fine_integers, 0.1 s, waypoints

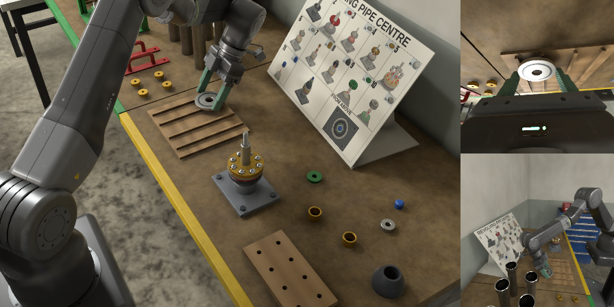R 546 325 33, -50 0 -87, 0 -100 0, 74. Base. Camera 114 -599 809, 34 64 -69, 87 -48 -2
54603,32450,3310,30338,3,-8115,7450,0,0,0

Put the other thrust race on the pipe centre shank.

54556,32286,5408,30343,24,-8185,5750,29,30,0
